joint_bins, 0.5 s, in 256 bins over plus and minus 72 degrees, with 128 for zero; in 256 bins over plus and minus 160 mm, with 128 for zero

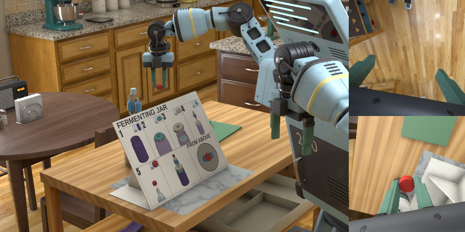R joints 24 127 -37 76 -49 79 92, 264 -717 270, 0 0 -100, -82 58 0, 26. L joints 120 37 -64 116 119 -115 88, 328 161 354, 0 0 -100, 0 100 0, 110. Torso joints 489. Base. Camera 1149 1202 886, -42 -85 -33, -89 45 -3

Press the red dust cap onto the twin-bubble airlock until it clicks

95 137 164 113 139 139 139 0 128 128 128 128 128 128 128 255 128 128 128 128
